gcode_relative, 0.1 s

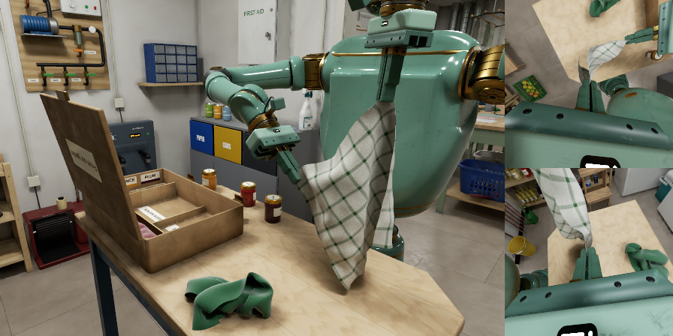R 422 0 220, 4 76 -65, 100 -4 2, 2. L 392 154 399, 5 -4 -100, -54 -84 1, 2. Base. Camera 928 405 438, -65 -70 -30, -73 68 1

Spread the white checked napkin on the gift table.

T1 G91 G1 X-1.7 Y-4.5 Z4.1 A-2.4 B-0.6 C0.0 S0.7
T2 G91 G1 X-0.3 Y2.2 Z-3.6 A-0.7 B-1.1 C-2.6 S0.0
